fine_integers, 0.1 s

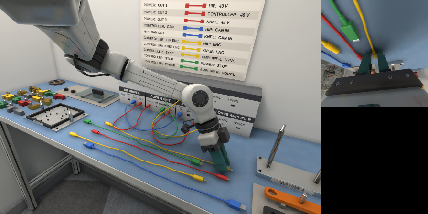R 687 -192 17, -2 -50 -87, 100 -4 -1, 23. Base. Camera 218 -197 407, 81 39 -44, 46 -89 4
68700,-19183,1749,19659,18970,-5347,2252,0,0,0

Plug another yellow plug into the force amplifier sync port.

68707,-19181,1731,19651,18977,-5335,0,12,1,-2
